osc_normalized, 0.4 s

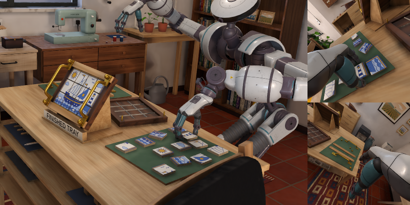R 559 -430 294, 0 0 -100, 98 21 0, 119, tips 21 -14 152, 30 130 154, 6 130 155. L 586 434 28, 0 0 -100, -95 -31 0, 72, tips 21 -12 154, 30 -104 155, 6 -104 155. Base. Camera 1341 1846 693, -37 -87 -32, -93 36 8

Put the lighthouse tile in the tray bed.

[0.000, 0.000, 0.000, 0.000, 0.000, 0.000, -1.00, 0.000, 0.000, 0.000, 0.000, 0.000, 0.000, 0.000, 0.000, 0.000, 0.003, 0.006, -0.004, -0.002, 0.004, -0.014, -0.05, -0.001, -0.042, 0.000, 0.000, 0.027, 0.000, 0.000, 0.033, -0.001, 0.000, 0.000, 0.000]
